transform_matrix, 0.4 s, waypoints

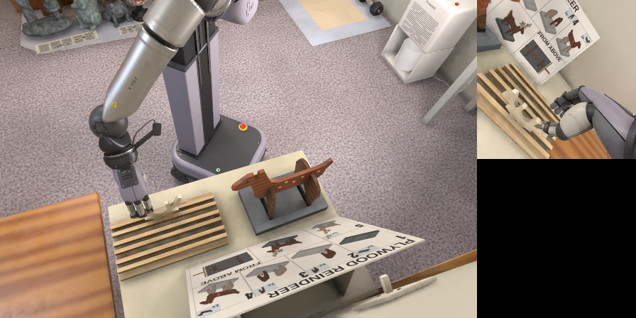R 141 -629 135, 1 0 -100, 70 -71 0, 26, tips 13 20 104, 17 59 106, 3 58 106, -11 60 103. Base. Camera 427 -809 794, -19 48 -85, 91 42 4
matrix: 0.709 0.705 0.005 0.141 0.705 -0.709 0.001 -0.629 0.004 0.003 -1.000 0.135; gripper: 0.026; thumb: 0.013 0.020 0.104; index: 0.017 0.059 0.106; middle: 0.003 0.058 0.106; ring: -0.011 0.060 0.103
base: 0.000 0.000 0.000

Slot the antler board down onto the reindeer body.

matrix: 0.711 0.703 0.005 0.139 0.703 -0.711 -0.003 -0.632 0.001 0.005 -1.000 0.078
